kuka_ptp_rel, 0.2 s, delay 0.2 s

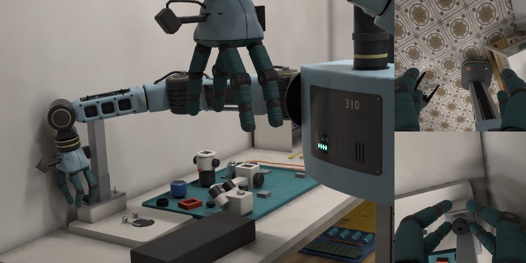R joints 87 70 -95 52 89 -90 59, 444 -612 87, -13 -4 -99, 23 -97 1, 19, tips 18 -19 131, 19 16 130, -19 20 131, -19 -20 131. L joints 133 34 -103 65 -62 115 -57, 495 237 430, 0 0 -100, 0 -100 0, 112, tips 19 66 131, 19 -66 131, -19 -66 131, -19 66 131. Torso joints 621. Base. Camera 887 901 567, -45 -87 -20, -88 47 -5

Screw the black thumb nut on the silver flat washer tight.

R: PTP_REL {A1 -0.82, A2 4.75, A3 1.13, A4 8.32, A5 -2.39, A6 2.29, A7 -19.05}
R: GRIP(31.9)
R: SET_middle({middle_x 0.0, middle_y -1.1, middle_z 0.4})
R: SET_ring({ring_x 0.0, ring_y 1.1, ring_z 0.4})
